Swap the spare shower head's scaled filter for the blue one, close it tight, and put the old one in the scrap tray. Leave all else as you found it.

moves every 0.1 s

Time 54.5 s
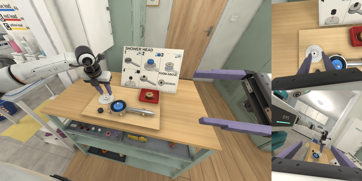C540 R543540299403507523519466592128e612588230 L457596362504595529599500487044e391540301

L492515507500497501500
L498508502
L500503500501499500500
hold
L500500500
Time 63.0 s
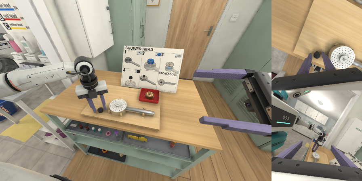C540 R543540299403507523519466592128e612588230 L451608338500600500594500535044e388542298

L500504500
hold
hold
L500500500500500500471
hold
hold
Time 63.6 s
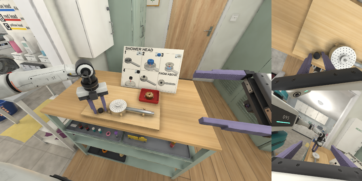C540 R543541299403507523519466592128e612588230 L451609338500600500594500535043e388542298

hold
hold
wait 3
L501498500
L501493500
L506479501500499500500
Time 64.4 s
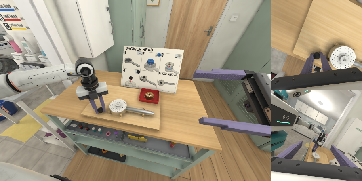C540 R543541299403507523519466592128e612588230 L452609338500600500594500535029e388542298

L513467502500498500500
L527467505500498500500
L539474507499498500500
L545485508499497501500
L543494508
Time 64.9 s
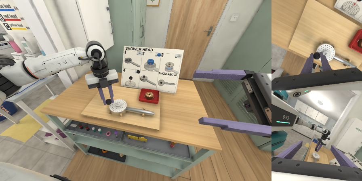C540 R543541299403507523519466592128e612588230 L468593341500600499592501540029e402538309

L530502505501499500500
L516506503501499499500
L506505501
hold
hold
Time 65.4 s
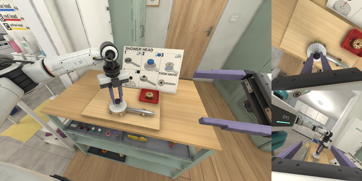C540 R543541299403507523519466592128e612588230 L477595343500600500591500541029e409539313

hold
hold
L500503500
L500507500
L500508500
L500506500
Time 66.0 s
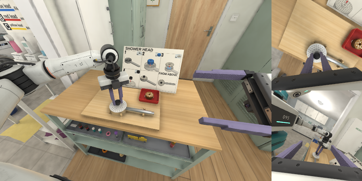C540 R543541299403507523519466592128e612588230 L477598343500600500591500541029e409540313

L500503500
L500501500
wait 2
L500501500500523500500
L500501500500545500500
L500501500500552500500e500498500
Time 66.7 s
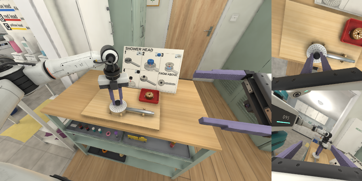C540 R543541299403507523519466592128e612588230 L477598343500600500598500518029e409541313

L500501500500553500500
L500501500500553500500
L500501500500553500500
L500501500500554500500
L500501500500554500500
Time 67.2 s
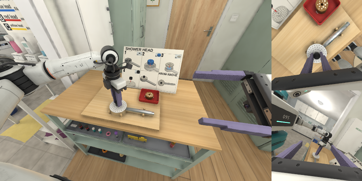C540 R543541299403507523519466592128e612589229 L477598343500600500567500426029e409541313

L499501500500553500500
L499501500500553500500e499496500
L499501500500553500500
L500501501500553500500
L500501501500553500500
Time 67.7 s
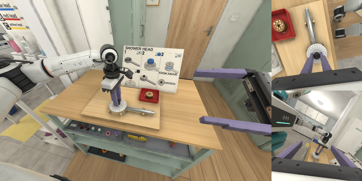C540 R543540299403507523519466592128e612588230 L477597343500600500461500408029e408539313

L500501501500553500500
L500501500500554500500
L500501500500554500500
L500501500500553500500
L500501500500553500500
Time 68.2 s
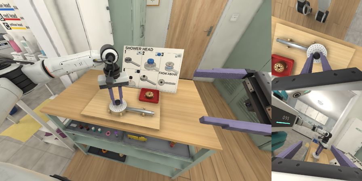C540 R543540299403507523519466592128e612588230 L477597343500600500401500485029e409539313

L500501500500553500500e500497500
L500501500500553500500
L500501500500554500500
L500501500500550500515
L500501500500530500510
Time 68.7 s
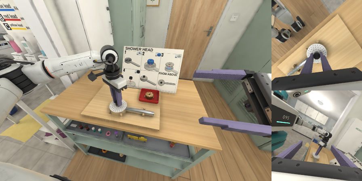C540 R543540299403507523519466592128e612588230 L477598343500600500434500575029e408539313

L500501500500510500500
hold
hold
hold
L500499500500477500500
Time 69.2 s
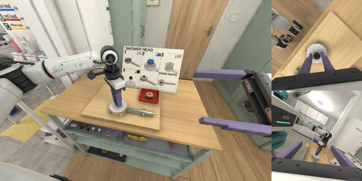C540 R543540299403507523519466592128e612588230 L477598343500600500437500578039e408539313

L500500500500455500500
L500500500500448500500
L500500500500447500500e500498500
L500500500500447500500
L500500500500447500500
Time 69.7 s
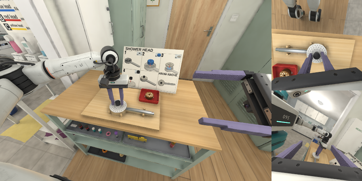C540 R543541299403507523519466592128e612588230 L477599343500600500401500489039e408540313

L500500500500447500500
L500499501500447500500
L500499500500447500500
L500500500500447500500e499497500
L500500500500447500500
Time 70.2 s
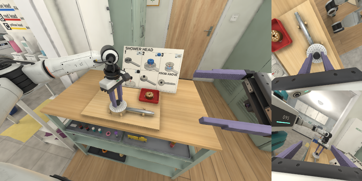C540 R543540299403507523519466592128e612588230 L477598343500600500457500410039e409539313

L500500500500447500500
L501500500501447500500
L500500500501447500500
L500500500500447500500
L500500500500447500500
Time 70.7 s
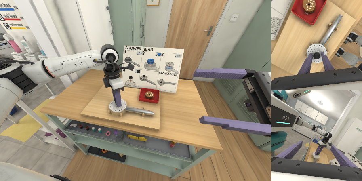C540 R543540299403507523519466592128e612588230 L477597343500600500555500416039e409539313

L500500500500447500500
L500500500500447500500
L500500500500447500500
L500500500501447500500e500497500
L500500500501447500500
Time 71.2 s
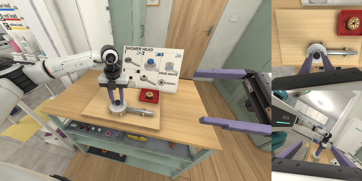C540 R543540299403507523519466592128e612588230 L477598343500600500600500493039e409539313

L500500500500447500500
L500501500500447500500
L500500500500447500500
L500499500500447500500
L500500500500447500500
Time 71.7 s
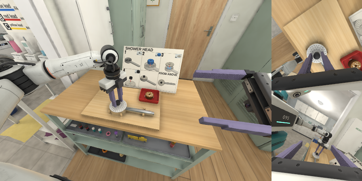C540 R543540299403507523519466592128e612588230 L477598343500600500558500581039e409540313

L500500500500447500500e500498500
L500500500500451500500
L500500500500469500500
hold
L500500500500499500500
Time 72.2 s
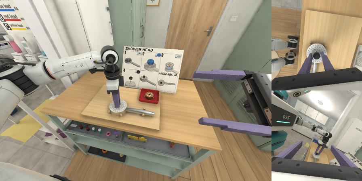C540 R543541299403507523519466592128e612588229 L477598343500600500493500600039e409541313

L500500500500500500476
hold
hold
hold
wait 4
L500500500500523500500
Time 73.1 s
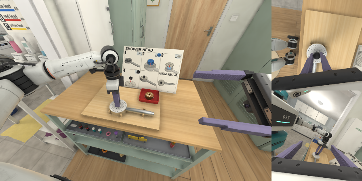C540 R543541299403507523519466592128e612588230 L477598343500600500493500600028e409541313

L500500500500546500500
L500500500500553500500
L500500500500553500500
L500500500500553500500
L500500500500553500500
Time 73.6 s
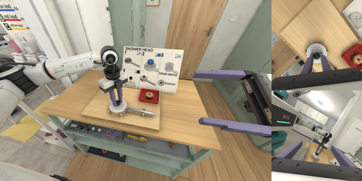C540 R543541299403507523519466592128e612588230 L477599343500600500578500563028e409541313

L500500500500553500500
L500500500500553500500e499495500
L500500500500553500500
L500500499500553500500
L500500500500553500500
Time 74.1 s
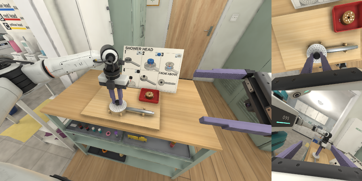C540 R543540299403507523519466592128e612588230 L477598343500600500594500467028e408539313

L500500500500553500500
L500500500500553500500
L500500500500553500500
L500500500500553500500
L500500500500553500500
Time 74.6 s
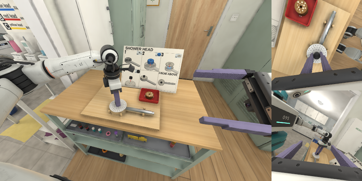C540 R543540299403507523519466592128e612588230 L477598343500600500531500405028e409540313

L500500500500553500500
L500500500500553500500e500498500
L500500500500554500500
L500500500500554500500
L500500500500553500500
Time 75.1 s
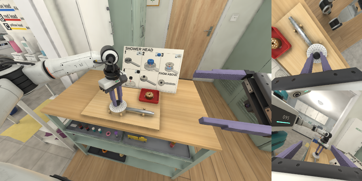C540 R543540299403507523519466592128e612588230 L477598343500600500427500432028e409540313

L500500500500553500500
L500500500500553500500
L500500500500553500500e500498500
L500500500500553500500
L500500500500553500500
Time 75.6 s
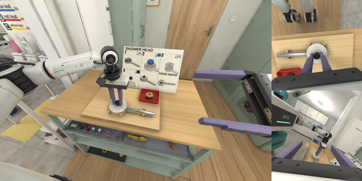C540 R543541299403507523519466592128e612588230 L477599343500600500403500526028e409540313

L500500500500553500500
L500500500500549500515
L500500500500531500511
hold
hold
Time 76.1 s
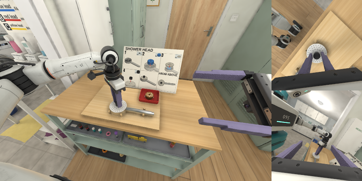C540 R543541299403507523519466592128e612588230 L477599343500600500442500581043e409540313

hold
hold
hold
hold
L500500500500478500500
L500500500500455500500e499496500
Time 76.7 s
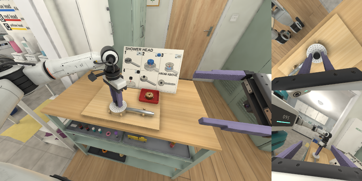C540 R543541299403507523519466592128e612588230 L477599343500600500424500565039e409540313

L500500500500447500500
L500500500500447500500
L500500500500447500500
L500500500500447500500
L500500500500447500500
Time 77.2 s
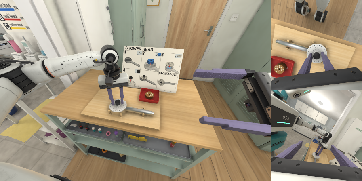C540 R543540299403507523519466592128e612588230 L477598343500600500405500469039e409539313

L500500500500447500500
L500500500500447500500
L500500500500447500500
L500500500500447500500
L500500500500447500500
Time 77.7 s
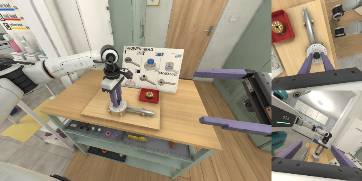C540 R543540299403507523519466592128e612588230 L477598343500600500477500403039e409540313

L500500500501447500500e500498500
L500500500501447500500
L500500500500447500500
L500501500500447500500
L500500500500447500500
